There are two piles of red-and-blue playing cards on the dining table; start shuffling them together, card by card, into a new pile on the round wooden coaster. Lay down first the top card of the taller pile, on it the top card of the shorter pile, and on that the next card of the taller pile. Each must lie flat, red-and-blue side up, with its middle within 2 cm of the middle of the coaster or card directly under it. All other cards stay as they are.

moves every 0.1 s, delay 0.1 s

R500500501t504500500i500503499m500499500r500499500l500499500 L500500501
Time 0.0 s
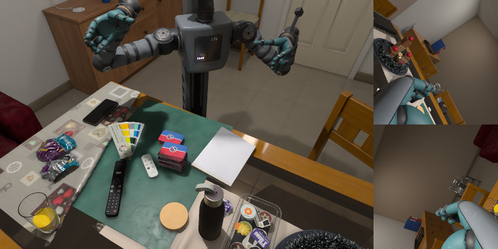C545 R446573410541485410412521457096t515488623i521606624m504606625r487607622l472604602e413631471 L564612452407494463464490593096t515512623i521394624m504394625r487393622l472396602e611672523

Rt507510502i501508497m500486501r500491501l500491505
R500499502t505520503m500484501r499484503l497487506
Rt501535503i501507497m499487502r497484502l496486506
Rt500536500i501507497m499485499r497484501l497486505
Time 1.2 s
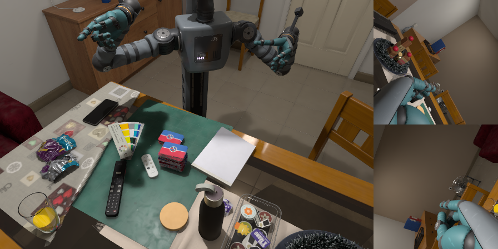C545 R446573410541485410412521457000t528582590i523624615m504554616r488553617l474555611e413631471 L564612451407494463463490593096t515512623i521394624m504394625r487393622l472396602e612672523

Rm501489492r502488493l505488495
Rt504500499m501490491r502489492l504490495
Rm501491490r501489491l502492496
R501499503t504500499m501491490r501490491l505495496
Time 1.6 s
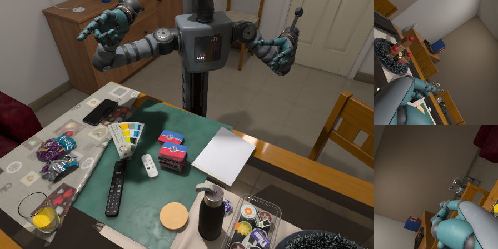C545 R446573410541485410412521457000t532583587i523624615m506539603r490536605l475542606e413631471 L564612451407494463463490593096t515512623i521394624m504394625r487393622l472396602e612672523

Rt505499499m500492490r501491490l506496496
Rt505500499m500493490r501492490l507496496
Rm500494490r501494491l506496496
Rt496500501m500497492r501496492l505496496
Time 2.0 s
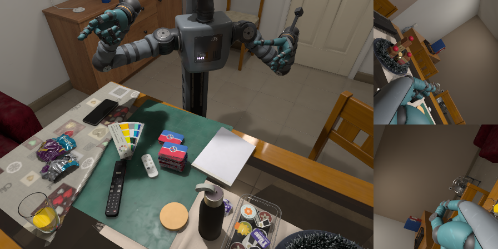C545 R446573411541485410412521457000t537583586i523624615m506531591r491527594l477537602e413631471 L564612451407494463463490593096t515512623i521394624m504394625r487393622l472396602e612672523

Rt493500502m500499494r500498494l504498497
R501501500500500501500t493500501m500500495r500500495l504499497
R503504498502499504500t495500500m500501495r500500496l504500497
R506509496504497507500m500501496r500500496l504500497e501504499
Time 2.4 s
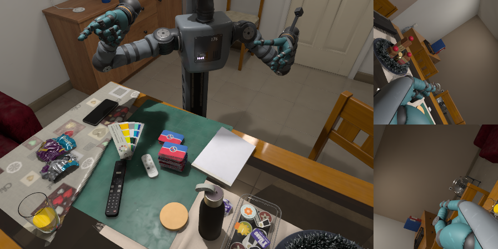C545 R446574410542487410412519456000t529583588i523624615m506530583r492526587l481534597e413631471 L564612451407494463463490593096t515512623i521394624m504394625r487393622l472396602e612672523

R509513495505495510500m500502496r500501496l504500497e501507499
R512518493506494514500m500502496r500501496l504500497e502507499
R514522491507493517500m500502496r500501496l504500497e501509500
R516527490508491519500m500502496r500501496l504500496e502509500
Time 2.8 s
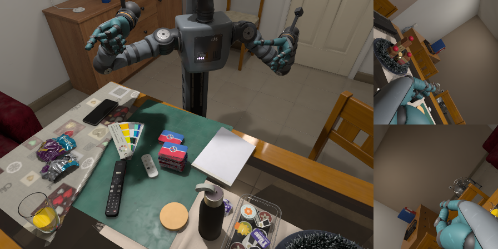C545 R452583406551505414414506450000t528583587i523624615m506533578r492527581l482533594e413634471 L564612451407494463463490593096t515512623i521394624m504394625r487393622l472396602e612672523

R518532491509489521500m500502496r500501496l504500496e501512501
R518536492509488523500m500502496r500501496l504499496e501514502
R518539493509486525500r499501496l504499496e501514503
R518542496508484526500r499502496l504499496e501516504
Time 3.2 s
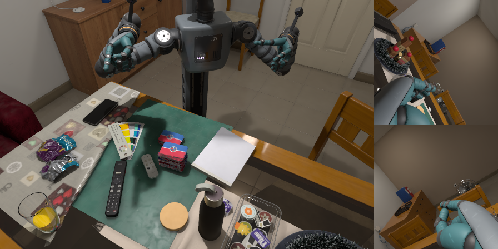C545 R461603402559540430429483431000t528583587i523624615m506535573r491528575l483531590e413640472 L564612451407494463463490593096t515512623i521394624m504394625r487393622l472396602e611672524

R516544498507483526500r499502496l504500496e501515506
R515545501507482526500r500502496l504500496e499515508
R513545504505481526500r500502496l504500496e499515510
R511545506504480525500r500502496l504500496e499516511
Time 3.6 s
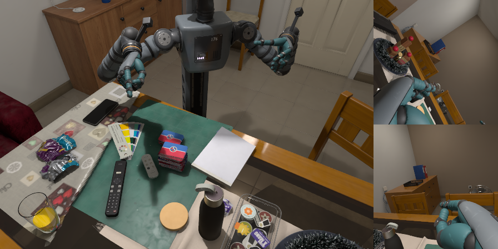C545 R467622403555565449457469415000t528583587i523624615m506535572r491531570l483531586e413648476 L564612451407494463463490593096t515512623i521394624m504394625r487393622l472396602e612672523

R509544508503479524500l503500496
R507542509501479523500l503500496
R504539511500480521500l503500496
R503536512499481519500l503500496e497510516
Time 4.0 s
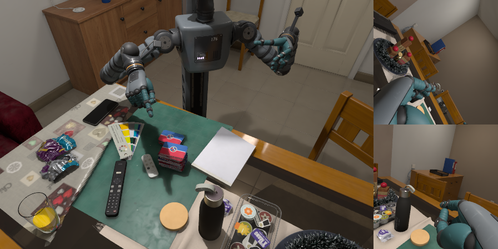C545 R469641407542584466498464407000t528583587i523624615m506535572r491533567l484531583e412654482 L564612451407494463464490593096t515512623i521394624m504394625r487393622l472396602e612672523

R501533512498482517500l503500496e497508516
R500530512497483515500l503500496e497507516
R499526511497484513500l503500496e497505515
R498523511497486512500l502500496e498503513
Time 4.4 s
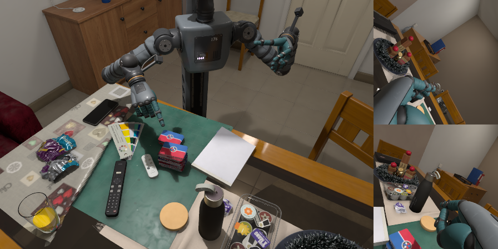C545 R469655412530591472531463412000t528583587i523624615m506535572r491533567l483530580e411657489 L564612451407494463464490593096t515512623i521394624m504394625r487393622l472396602e612672523

R497520510497488510500l502500496e498503512
R498517509497489508500l502500496e498501511
R498513507497491507500l502500496e498500509
R498509506498494506500l502500496e498500506
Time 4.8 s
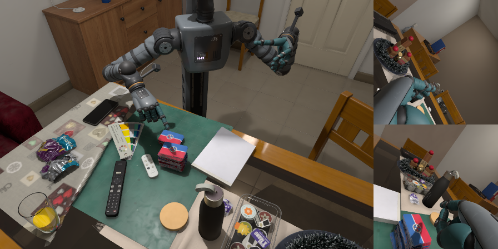C545 R468663415522594472550465421000t528583587i523624615m506535572r491533567l483530576e410659495 L564612451407494463464490593096t515512623i521394624m504394625r487393622l472396602e611672523

R499507505499496504500l501500496e499499504
R499504503499497502500l501501496e499499503
Rl501501496
Rl501501496
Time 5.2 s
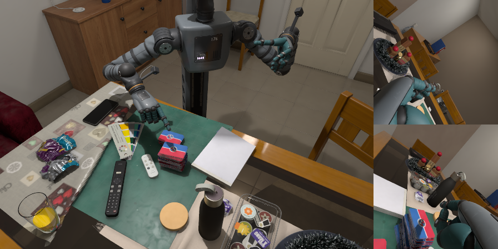C545 R467665417520594472555466424000t528583587i523624615m506535572r491533567l482530571e410659496 L564612451407494463463490593096t515512623i521394624m504394625r487393622l472396602e611672523

Rl501501496
Rl501501496
R500501501l501501496
R497514499l501501497
R494529497l501502497
R495532497l500502497
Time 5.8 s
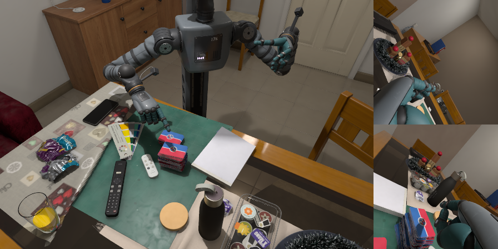C545 R466670416520594472555466424000t528583587i523624615m506535572r491533567l481531566e411662499 L564612451407494463463490593096t515512623i521394624m504394625r487393622l472396602e612672523

R496528498500501500500l500502497
R498522499l501501497
R499516500
R500510501
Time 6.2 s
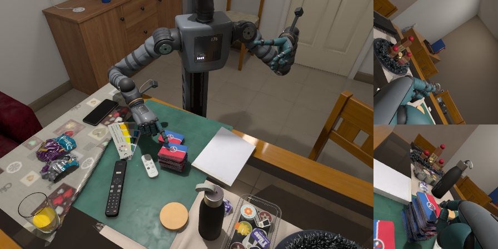C545 R465682415520594472554466423000t528583587i523624615m506535572r491532567l481533563e414666502 L564612451407494463463490593096t515512623i521394624m504394625r487393622l472396602e612672523

R500505501
R500502501
hold
hold
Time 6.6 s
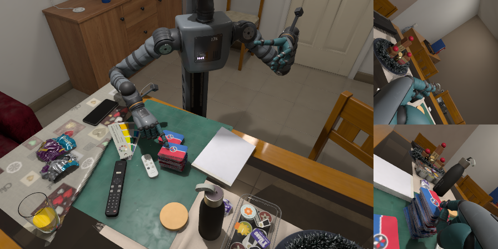C545 R465684415520594472554466423000t528583587i523624615m506535572r491532567l481533562e414667503 L564612451407494463463490593096t515512623i521394624m504394625r487393622l472396602e612672523

hold
hold
R500500501
hold
R500501501
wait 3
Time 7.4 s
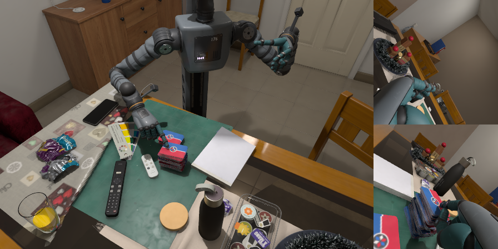C545 R465685415520594472554466423000t528583587i523624615m506535572r491532567l481533562e414667503 L564612451407494463463490593096t515512623i521394624m504394625r487393622l472396602e611672523

R500500501
hold
hold
R500500501
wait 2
R500500502
hold
R500500501
hold
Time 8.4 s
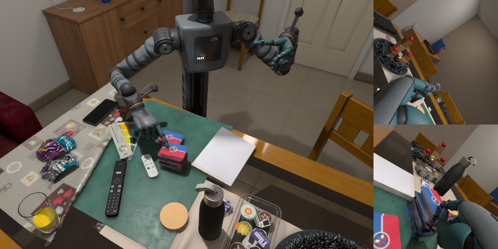C545 R465685415520594472554466423000t528583587i523624615m506535572r491532567l481533562e414667503 L564612451407494463463490593096t515512623i521394624m504394625r487393622l472396602e611672523

hold
hold
R500500501
hold
R500501501
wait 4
R501500501
hold
hold
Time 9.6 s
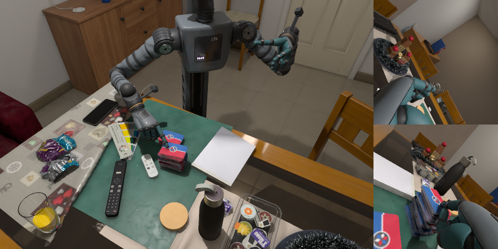C545 R465686415520594472554466423000t528583587i523624615m506535572r491532567l481533562e414667503 L564612451407494463463490593096t515512623i521394624m504394625r487393622l472396602e611672523

hold
R500500501
hold
R500501501
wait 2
Ri501502498
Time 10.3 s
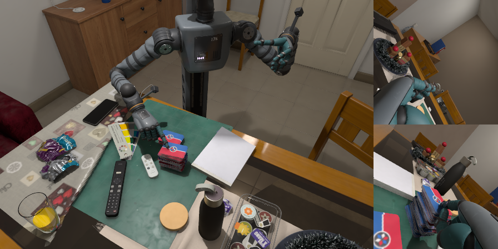C545 R465686415520594472554466423000t528583587i523624615m506535572r491532567l481533562e414667503 L564612451407494463463490593096t515512623i521394624m504394625r487393622l472396602e611672523

Ri501504497
Ri501506496
hold
R500499501i500502499
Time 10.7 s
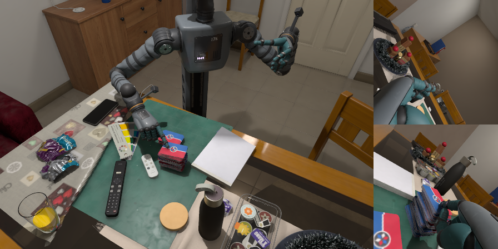C545 R465686415520594472554466423000t528583587i524628612m506535572r491532567l481533562e414667503 L564612451407494463463490593096t515512623i521394624m504394625r487393622l472396602e611672523

Ri500497502
Ri499496503
hold
hold
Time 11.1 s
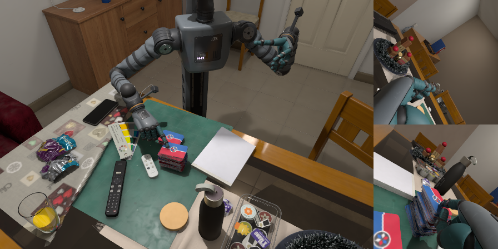C545 R465686415520594472554466423000t528583587i523625614m506535572r491532567l481533562e414667503 L564612451407494463463490593096t515512623i521394624m504394625r487393622l472396602e611672523

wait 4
R500500501
hold
hold
hold
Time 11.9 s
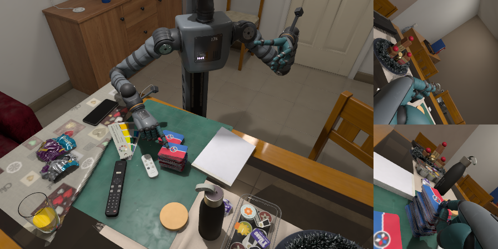C545 R465686415520594472554466423000t528583587i523625615m506535572r491532567l481533562e414667503 L564612451407494463463490593096t515512623i521394624m504394625r487393622l472396602e611672523

R500500501
hold
Ri500499500
Ri501500500
Ri501499500
Ri501499501
Ri500499501
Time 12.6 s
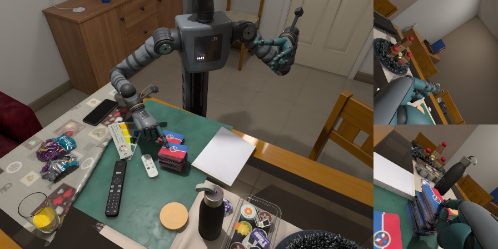C545 R465686415520594472554466423000t528583587i524624615m506535572r491532567l481533562e414667503 L564612451407494463463490593096t515512623i521394624m504394625r487393622l472396602e611672523

hold
Ri499498501
Ri498498501
hold
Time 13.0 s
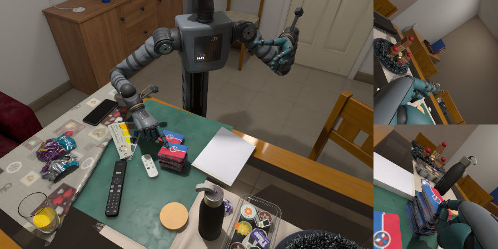C545 R465686415520594472554466423000t528583587i523624615m506535572r491532567l481533562e414667503 L564612451407494463463490593096t515512623i521394624m504394625r487393622l472396602e611672523

hold
Ri500499501
Ri501499501
Ri502499501
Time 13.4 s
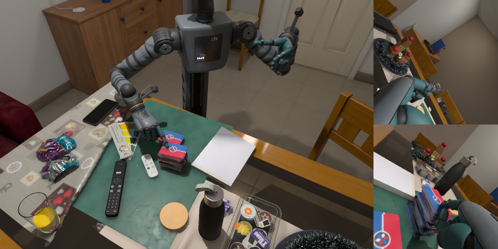C545 R465686415520594472554466423000t528583587i523624615m506535572r491532567l481533562e414668503 L564612451407494463463490593096t515512623i521394624m504394625r487393622l472396602e611672523

R500499501i503499500
Ri503502498
Ri502506496
Ri500506496
Ri498506496
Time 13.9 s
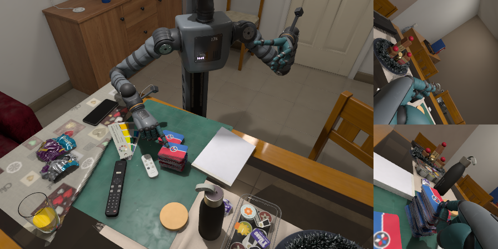C545 R465686415520594472554466423000t528583587i525626614m506535572r491532567l481533562e414667503 L564612451407494463463490593096t515512623i521394624m504394625r487393622l472396602e611672523

Ri498498501
Ri499496502
hold
Ri500503498
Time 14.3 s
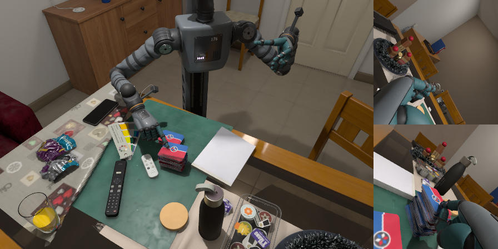C545 R465686415520594472554466423000t528583587i523623616m506535572r491532567l481533562e414667503 L564612451407494463463490593096t515512623i521394624m504394625r487393622l472396602e611672523

Ri500506496
hold
Ri500502498
Ri500497502
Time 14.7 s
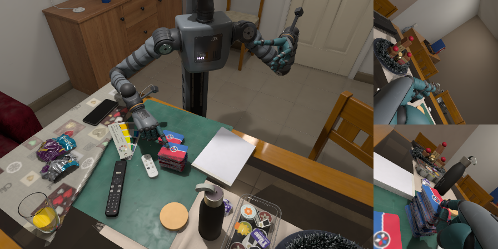C545 R465686415520594472554466423000t528583587i523628612m506535572r491532567l481533562e414667503 L564612451407494463463490593096t515512623i521394624m504394625r487393622l472396602e611672523

hold
R500500501
Ri500499501
hold
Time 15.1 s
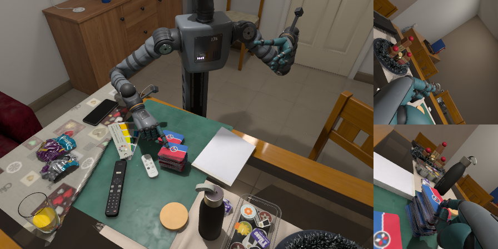C545 R465686415520594472554466423000t528583587i523625614m506535572r491532567l481533562e414667503 L564612451407494463463490593096t515512623i521394624m504394625r487393622l472396602e611672523

hold
R502500500
R504500499
R505499498i500500499
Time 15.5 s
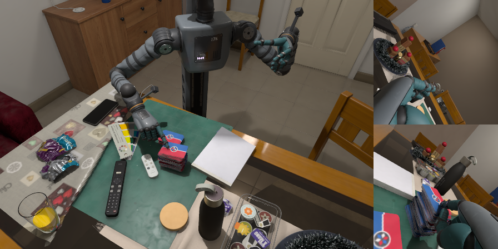C545 R465686414520594472554466423000t528583587i523625615m506535572r491532567l481533562e414668502 L564612451407494463463490593096t515512623i521394624m504394625r487393622l472396602e611672523

R505499498i500502498
Ri501506496
R501500501i501506496
hold
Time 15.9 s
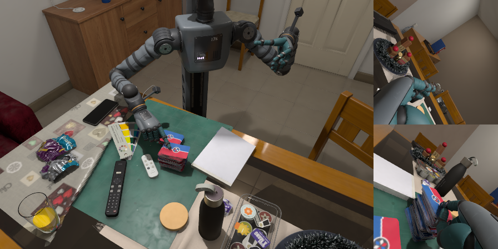C545 R467686413520594472554466423000t528583587i523626614m506535572r491532567l481533562e415667501 L564612451407494463463490593096t515512623i521394624m504394625r487393622l472396602e611672523

Ri500498501
Ri499496503
R502500500
R505500499i500498501
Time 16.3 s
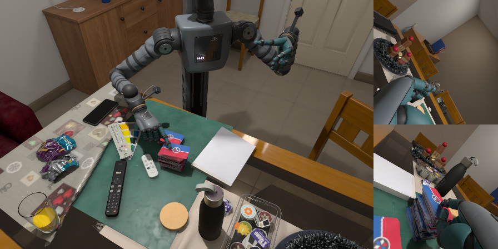C545 R467686413520594472554466423000t528583587i523625614m506535572r491532567l481533562e415668501 L564612451407494463463490593096t515512623i521394624m504394625r487393622l472396602e611672523

R505499498
R505499498i500498501
hold
Ri500497502
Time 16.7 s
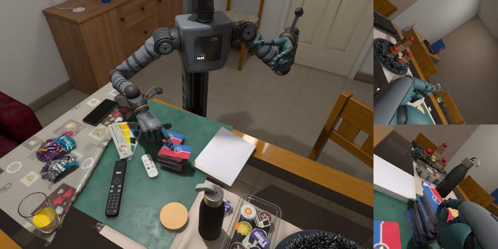C545 R469686412520594472554466423000t528583587i523624615m506535572r491532567l481533562e415668499 L564612451407494463463490593096t515512623i521394624m504394625r487393622l472396602e611672523

Ri500494504
hold
hold
Ri500498501
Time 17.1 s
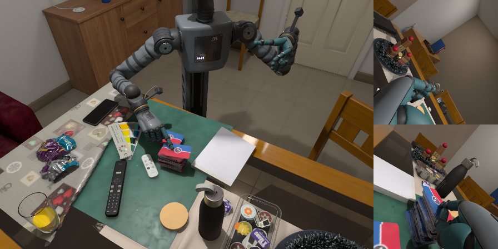C545 R469686412520594472554465423000t528583587i523621617m506535572r491532567l481533562e415668499 L564612451407494463463490593096t515512623i521394624m504394625r487393622l472396602e612672523

R500500501i500501499
R502500500i500503498
R504500499i500504497
R505499498i500504497
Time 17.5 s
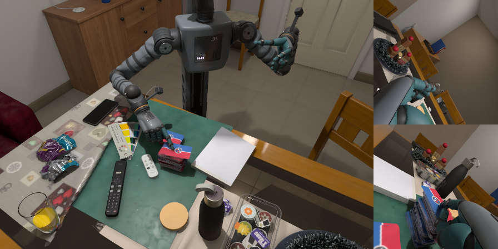C545 R470686412520594472554466423000t528583587i523625614m506535572r491532567l481533562e415668498 L564612451407494463463490593096t515512623i521394624m504394625r487393622l472396602e611672523

R505499498i500502499
Ri500499501
Ri500497502
R500499501
